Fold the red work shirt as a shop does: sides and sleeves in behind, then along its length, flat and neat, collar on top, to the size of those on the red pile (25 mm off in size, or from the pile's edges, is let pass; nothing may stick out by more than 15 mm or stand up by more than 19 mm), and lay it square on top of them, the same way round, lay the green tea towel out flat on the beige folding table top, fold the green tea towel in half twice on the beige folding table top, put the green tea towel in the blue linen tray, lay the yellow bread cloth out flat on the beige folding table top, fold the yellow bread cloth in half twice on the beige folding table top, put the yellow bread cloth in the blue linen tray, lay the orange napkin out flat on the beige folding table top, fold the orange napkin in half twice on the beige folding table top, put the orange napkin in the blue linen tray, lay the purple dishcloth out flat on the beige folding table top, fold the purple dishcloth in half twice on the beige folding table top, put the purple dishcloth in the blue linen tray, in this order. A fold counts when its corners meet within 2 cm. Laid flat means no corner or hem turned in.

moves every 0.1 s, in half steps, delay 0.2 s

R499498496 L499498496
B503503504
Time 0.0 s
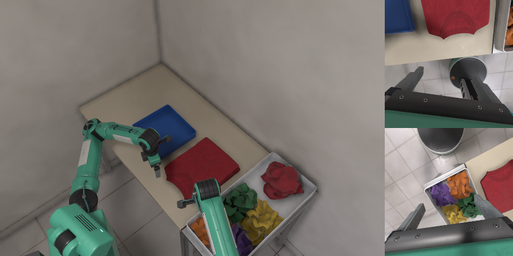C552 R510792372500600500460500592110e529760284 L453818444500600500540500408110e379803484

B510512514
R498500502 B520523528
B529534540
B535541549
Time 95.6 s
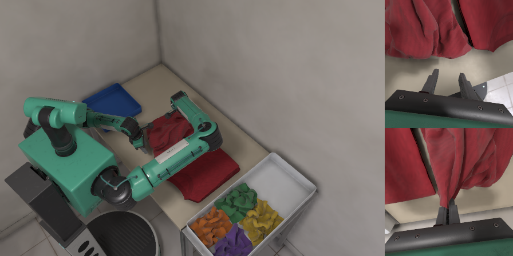C552 R492838529520597517436500577003e513752438 L435852492526597505518500402045e347836531

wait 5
L498500500
hold
hold
hold
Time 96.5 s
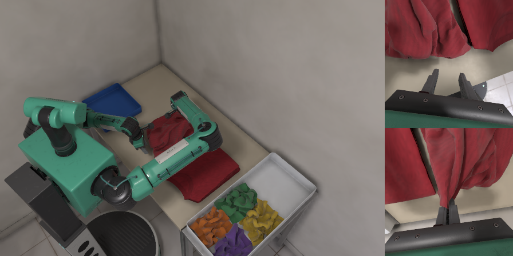C552 R492838529520597517436500577003e513752438 L435852492525597504518500402045e347836531

L501500496500504500500
L503502495500508500500
L509506493502514502500
L513510492503520504503
L517514492501526506500
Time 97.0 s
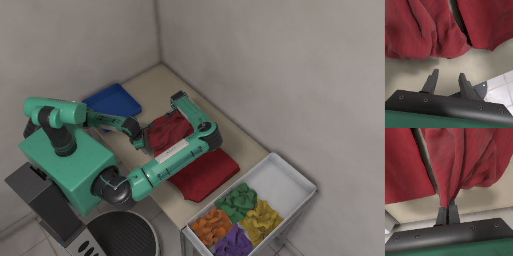C552 R492838529520597517436500577003e513752438 L436853491525597504515500401045e347836531

L519516491501530508496
L521516489501532508500
L522514487501532506500
L520516487501532506500
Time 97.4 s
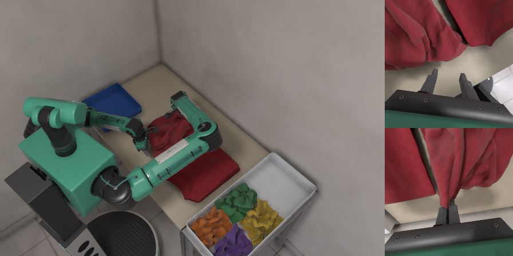C552 R492838529520597517436500577003e513752438 L439856490521598500497501400044e351834532

L521516489503532508500
L521516489503532508500
L521516489501532506500
L521518489501534506503
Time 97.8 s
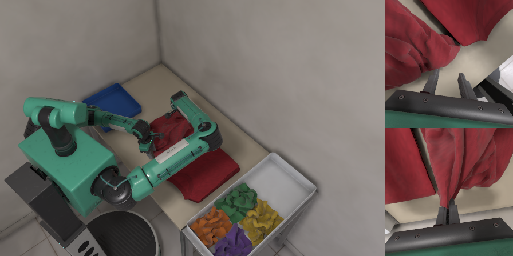C552 R492838529520597517436500577003e513752438 L444860487515599497471502404042e359831532

L519520489503534508500
L519526489503532508495
L519532489503532508500
L519538491505532507500
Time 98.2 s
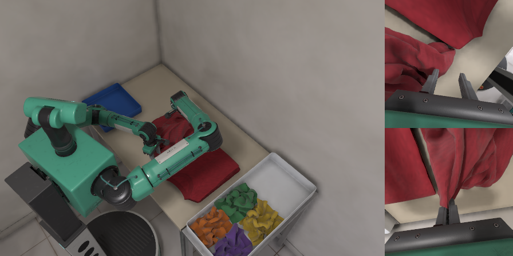C552 R492838529520597517436500577003e513752438 L448864486510599495451501413045e364830532

L519542491507530505500
L515542492505526505500
L511538492505522505500
L507526495505516503500
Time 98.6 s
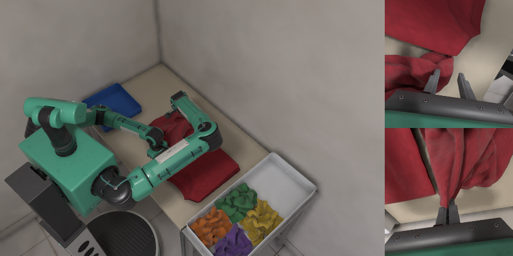C552 R492838529520597517436500577003e513752438 L453873484503600498431500428040e371828529

L503514495502510502500
L500506498
L498502498500502500500
hold
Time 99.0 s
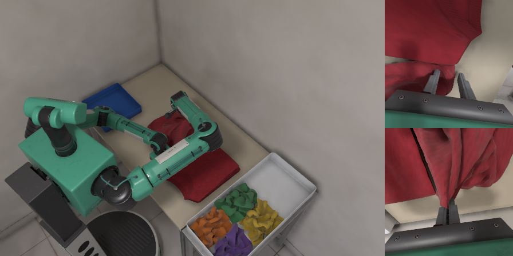C552 R492838529520597517436500577003e513752438 L455878483500600500424500435040e374828528

hold
hold
L498504500
L498510500
L498512498
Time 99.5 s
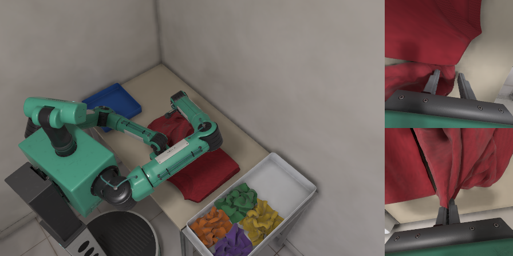C552 R492838529520597517436500577003e513752438 L455879483500600500423500436040e374828528

L498512498
L498512498
L498496498
hold
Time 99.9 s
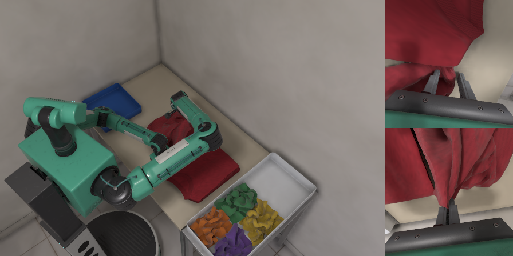C552 R492838529520597517436500577003e513752438 L455881483500600500423500436040e373829527

hold
hold
hold
hold
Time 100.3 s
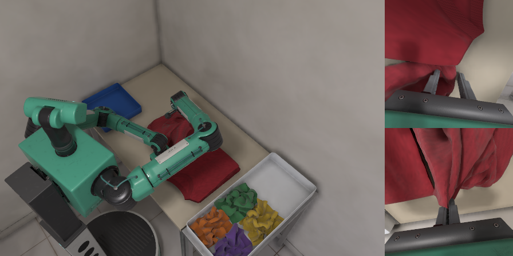C552 R492838529520597517436500577003e513752438 L455880483500600500423500436040e373829527

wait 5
L498500498500500500460
hold
hold
hold
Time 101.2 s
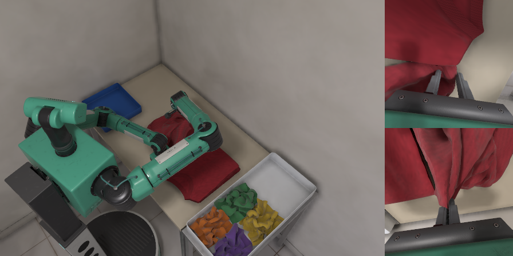C552 R492838529520597517436500577003e513752438 L455880483500600500423500436023e373829527

hold
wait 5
R498494498500502500500 L496492503
R498492498498504502500 L493480505
R498486498498508502500 L488462514
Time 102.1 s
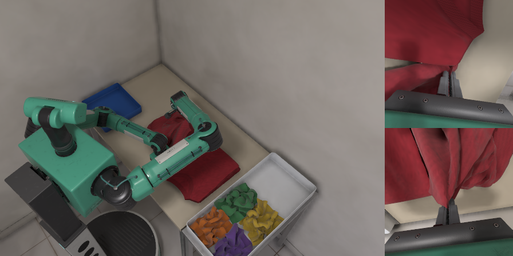C552 R492838529520597517436500577003e513752438 L455880483500600500423500436004e373829527

R498482498497512505500 L483446521
R496476499495516507500 L477430525
R496472499495516507500 L472422530
R495470495497518506500 L469420537502500500500
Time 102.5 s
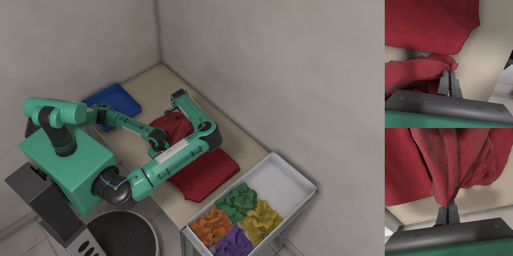C552 R492835529518598513443500582003e512751439 L452869487500600500423500436004e371825532

R495470491499522508500 L465424539e477438552
R492468485501526510500 L461430542504500497500
R492466483503530510500 L458434548505500495500e456442550
R489466479506532511500 L453440553505500493500e446432552
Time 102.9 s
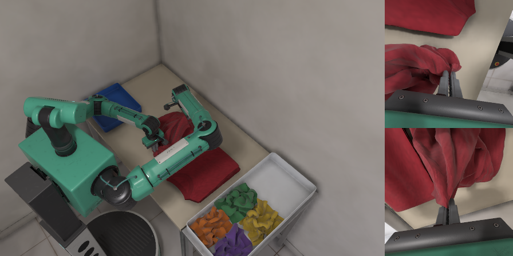C552 R492830528514599509453498588003e512749438 L446855494501600501423501436004e367818539

R487466478508532511500 L451440555507500493500
R487464476508532511500 L449442555507500493500
R487466476508532511500 L449444553505500493500
R487466476508532511500 L451442557505500493500
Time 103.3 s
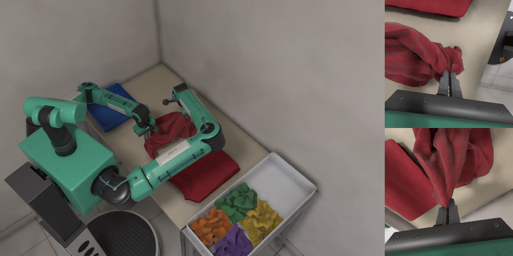C552 R490823524509599511475491596002e515746433 L436843505506600505424508436004e357804549

R487468476508530511500 L455444559507500493500
R485468476508532511500 L459444558507500493500e438458519
R482468474508532511500 L463446555507500493500
R480470474509532507500e505480475 L471448556507500493500
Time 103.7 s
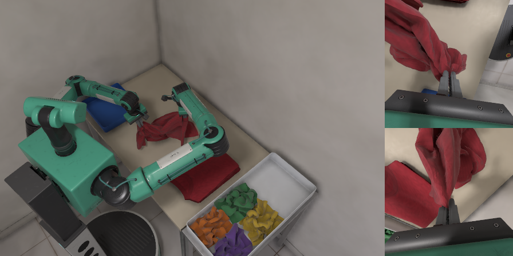C552 R487816519504599515498485599002e518743426 L427831518512599509424515436004e342797555

R480470474510532503500 L478448558507500493500
R478474475510534501500 L482448559507500493500
R476474473510534503500 L486450558507500493500
R478474473510532503500 L492452558507500493500
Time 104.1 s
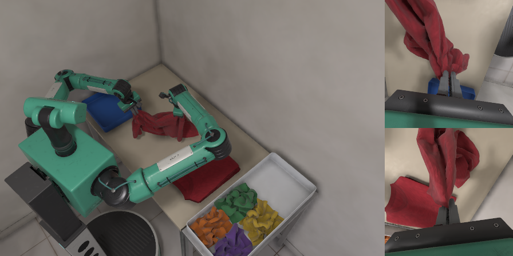C552 R483810514505598521522478595002e519739420 L421820530517598514425521437004e330790557

R478474473510532501500 L494452557507500493500
R478474473510532501500 L494452557507500493500
R476476473510534501500 L489452556507500493500
R481478476510530501500e493476493 L491458550507498493500
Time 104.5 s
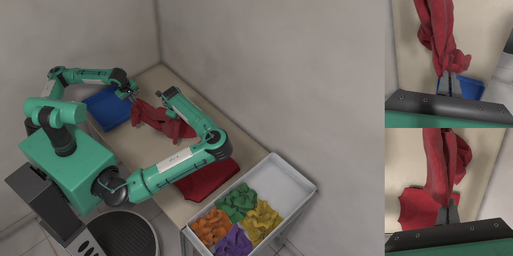C552 R478805508510596527547471584002e519733415 L419809544522596518426529439004e321783558

R483482480508524501500 L492462544507500493500
R488486484504518501500 L494472531
R492492489502512502500 L496482519
R497494494502506500500
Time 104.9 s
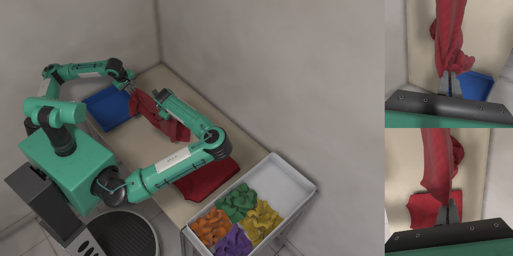C552 R475801505515594531560467573002e518729413 L417802553526594522428534440004e317780558

R499496496
L500498498
hold
hold
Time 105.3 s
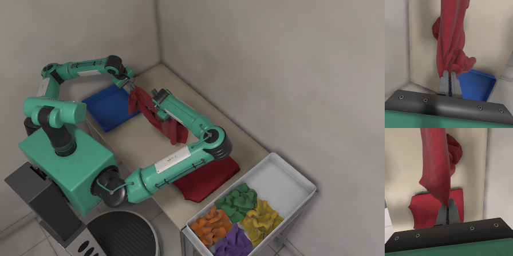C552 R474801504516594531563466570002e518728413 L417801555526594522428534440004e317780558

R500494498 L500494498
R500484498e500488502 L500484498e500484500
R499472496e500474502 L499470496e500470500
R499460496e500462502 L499458496e500460500
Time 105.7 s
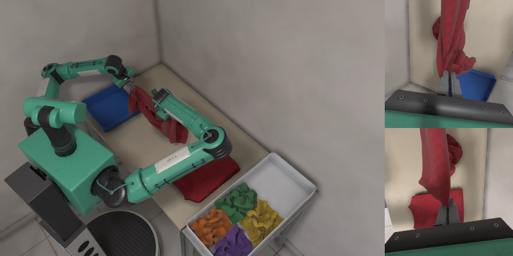C552 R474800504516594531563466570002e518728413 L418800555526594522428534440004e317778558

R499450496e500460500 L497450496e502458500
R500444498e500458500 L500444498e504456501
R500452498e500460502 L500450498e504458501
R499458496e500460502 L500456498e502460500
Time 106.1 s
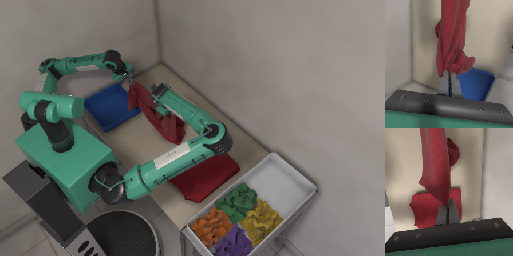C552 R474790504516594531563466570002e518719412 L417790555526594522428534440004e317769558

R499458496e500460502 L500458498e502460500
R499454496e500460502 L499456496e502460500
R500454498e500460502 L497454496e502458500
R500458498e501462504 L497456496e502460500
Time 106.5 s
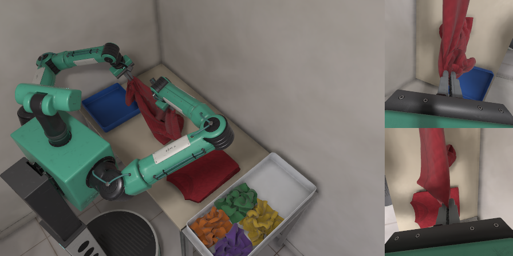C552 R474781504516594531563466570002e518709412 L418781555526594522428534440004e317760558

R499458496e501462504 L500458498e502460500
R499454496e500460502 L500456498e502458500
R499456496e500460502 L500456498e502460500
R499456496e500460502 L499454496e502460500
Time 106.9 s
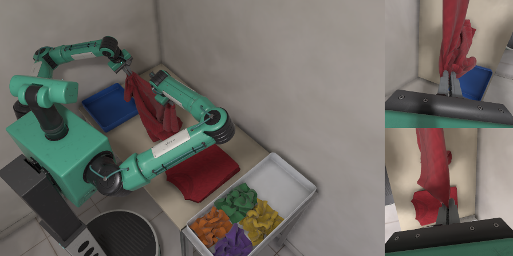C552 R474773504516594531563466570002e518703412 L417773555526594522428534440004e317754558

R499456496e501460504 L499454496e502458500
R500454498e501458504 L500452498e502456500
R500458498e501460504 L500458498e500458500
R500468498e501466506 L500468498e500464500
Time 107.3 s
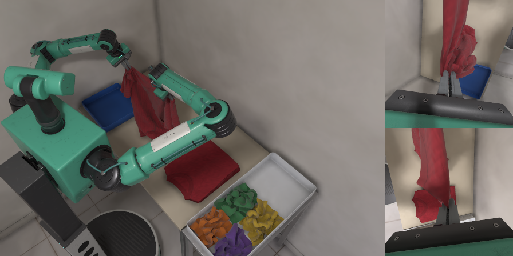C552 R474763504516594531563466570002e518691412 L417763555526594522428534440004e317742558

R497482496 L497480496
R497492496
L500496498
hold
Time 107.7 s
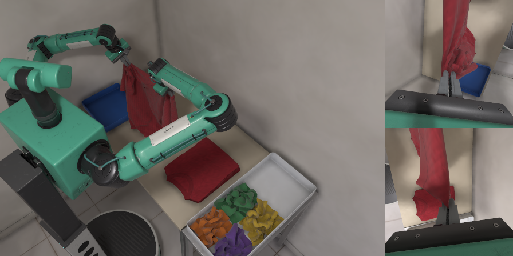C552 R474759504516594531563467570002e518687413 L417759555526594522428534440004e316737558

hold
hold
B498500500
B491502500
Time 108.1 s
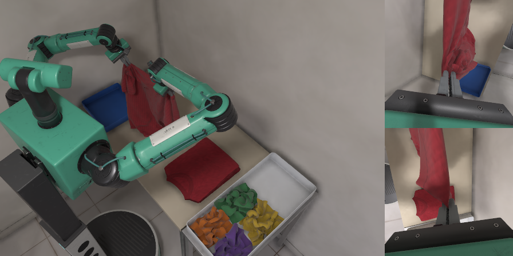C552 R474759504516594531563466570002e518687413 L418759555526594522428534440004e317737558

B481504500
B470506500
B460507500
L491494491502500498500 B451509500
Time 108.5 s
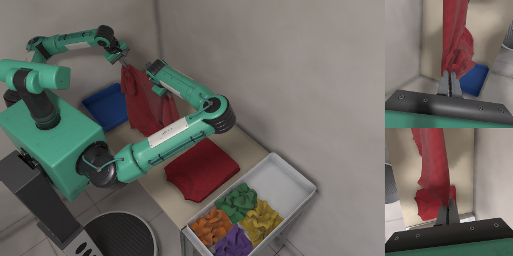C552 R471759501515594530563467570002e515686410 L415759552525594522428533440004e314737555

B445510500
B439511499
B435512499
B432513500
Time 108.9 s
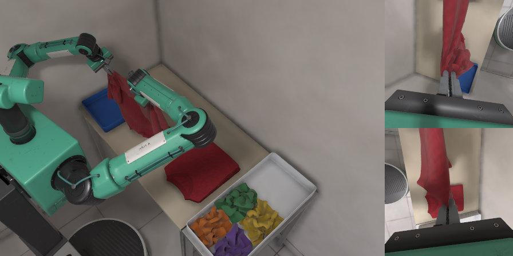C552 R451758484516594531563466570002e495686392 L395759535526594522428534440004e294737538

B431513500
B433512500
B435512500
B440511500
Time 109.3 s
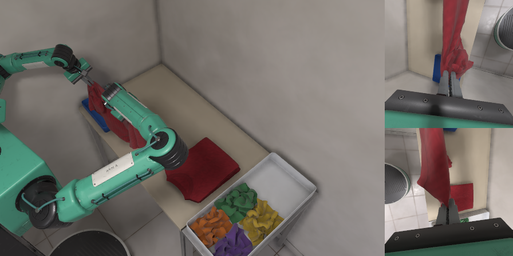C552 R430758464516594531563466570002e474686373 L373759515526594522428534440004e272737519

B446510500
B455508500
B464507500
B473505500
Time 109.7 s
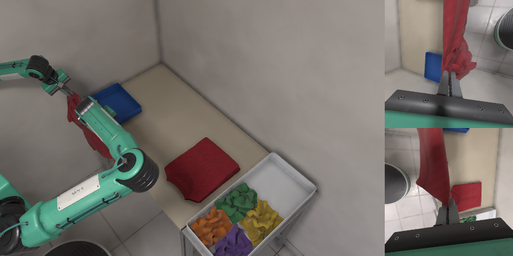C552 R414758450516594531563466570002e460687361 L357759501527594522428535440004e259737506

B485503500
hold
L504498499
hold
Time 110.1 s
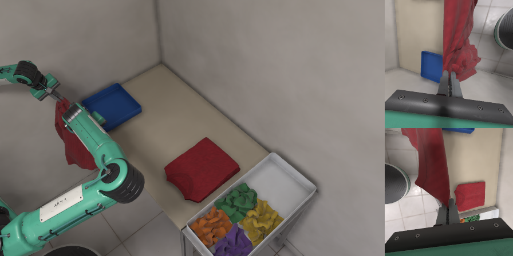C552 R406758444516594531563466570002e451687353 L350759495527594522428535440004e250737498

hold
hold
hold
hold
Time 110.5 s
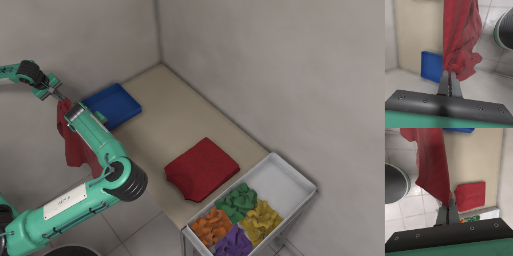C552 R407759445516594531563467570002e451687353 L351759496526594522428534440004e250737498

hold
hold
hold
hold
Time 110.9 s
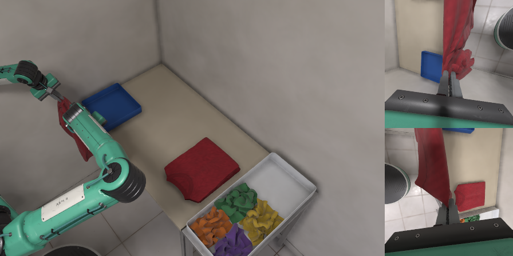C552 R407759444516594531563466570002e451687353 L350759495526594522428534440004e249737498

hold
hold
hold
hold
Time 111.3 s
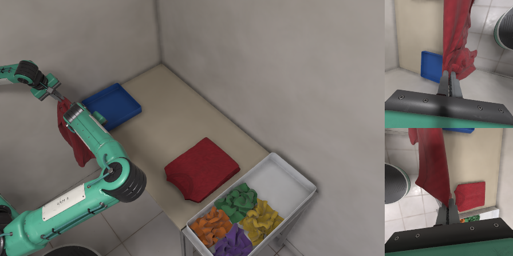C552 R407759444516594531563466570002e451686353 L351759495526594522428534440004e249737498

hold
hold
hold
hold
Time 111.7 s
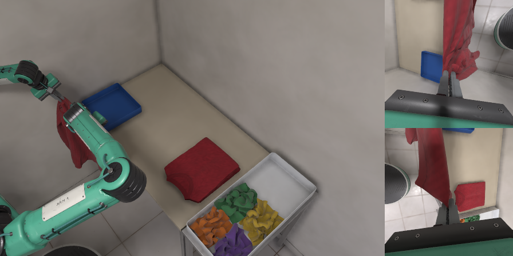C552 R407759444516594531563466570002e451687353 L351759495526594522428534440004e249737498

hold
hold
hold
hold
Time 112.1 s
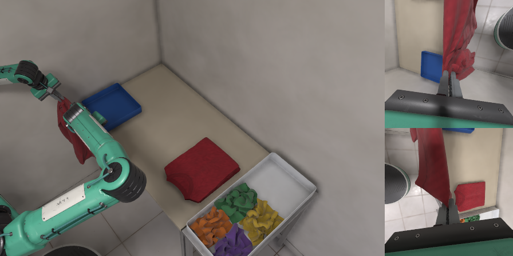C552 R407759444516594531563466570002e451687353 L351759495526594522428534440004e249737498

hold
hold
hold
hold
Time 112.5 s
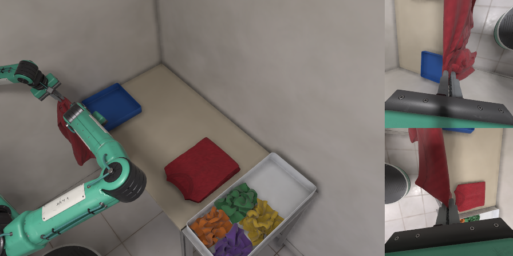C552 R407759444516594531563466570002e451687353 L351759495526594522428534440004e249737498

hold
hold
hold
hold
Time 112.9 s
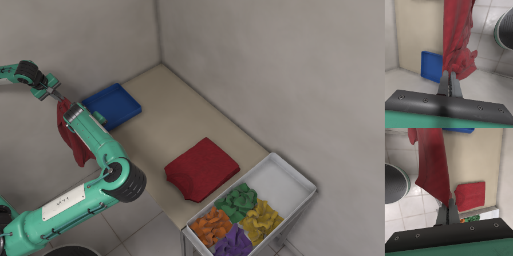C552 R407759444516594531563466570002e451687353 L351759495526594522428534440004e249737498

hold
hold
R499504496 L499504496
R499512496e501518504 L499512496e504516499
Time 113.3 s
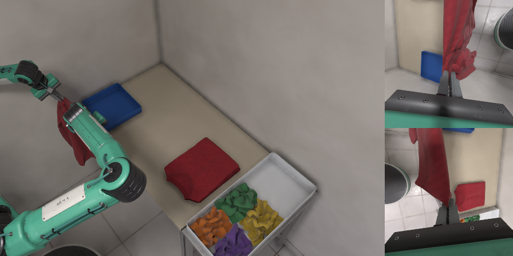C552 R407759444516594531563466570002e451687353 L351759495526594522428534440004e249737498

R499522496e500528502 L500522498e504526501
R500530498e498538502 L500530498e504536501
R500538498e500544502 L500538498e502542500
R500546498e501548504 L498546498e502546500
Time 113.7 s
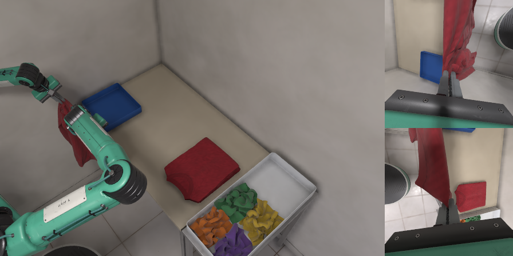C552 R407763444516594531563466570002e451691353 L351764495526594522428534440004e250742498

R499552496e501552506 L497552496e500550500
R499550496e501550504 L499548496e502550500
R499542496e501548504 L500542498e504546499
R499540496e501544504 L500540498e504544499
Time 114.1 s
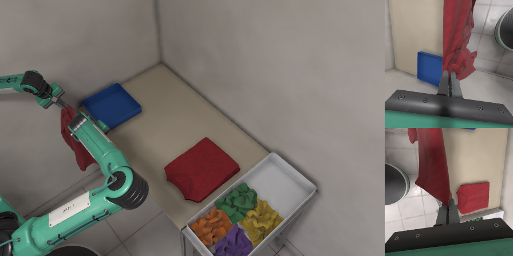C552 R407774444516594531563467570002e451701353 L351774495526594522428534440004e249752498

R499538496e501542504 L497538496e502540500
R498536498e501540504 L497536496e502538500
R498532498e498540502 L499532496e504536501
R499536496e500542502 L500534498e504540501
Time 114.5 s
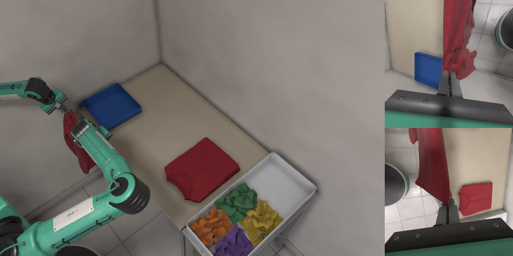C552 R407782444516594531563466570002e451708353 L351782495526594522428534440004e249758498

R499538496e500544502 L500536498e504542499
R500538498e500542502 L500538498e502542500
R500538498e500544502 L499538496e504542501
R499540496e500544502 L497538496e502542500
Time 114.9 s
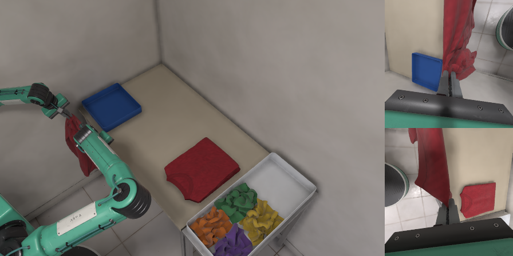C552 R407790444516594531563466570002e451716353 L351790495526594522428534440004e249767498

R499540496e500544502 L500538498e502542500
R499536496e500542502 L500536498e504540499
R500534498e500542502 L500536498e504540501
R500540498e500546502 L499540496e502544500
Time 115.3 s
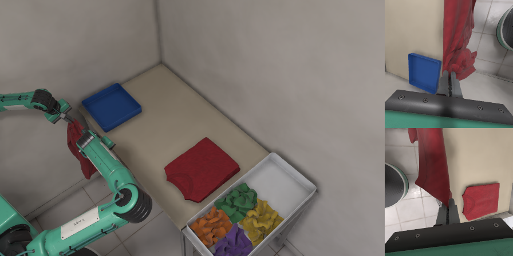C552 R407799444516594531563466570002e451726353 L351800495526594522428534440004e249777498

R500542498e500546502 L500542498e502546500
R499542496e500546502 L498540498e502544500
R499540496e500544502 L498538498e502542500
R499538496e500544502 L499538496e502542500
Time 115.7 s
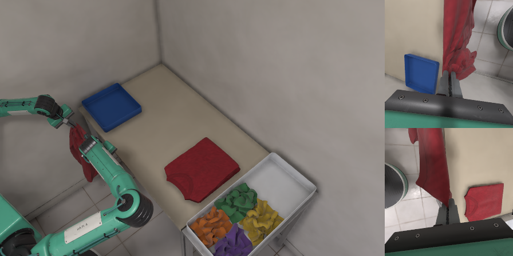C552 R407808444516594531563466570002e451735353 L351809495526594522428534440004e249786498

R500538498e500544502 L499540496e504542499
R500540498e500544502 L500540498e504544499
R500538498e500544502 L500538498e502542500
R499532496e500540500 L500532498e504538501
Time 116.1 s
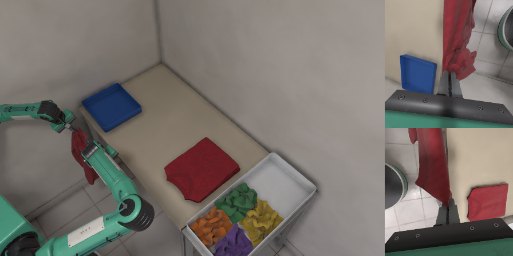C552 R407817444516594531563466570002e451744353 L351817495526594522428534440004e249795498

R499524496e498536498 L498522498e504534501
R499514496 L500512498
R500504498
hold
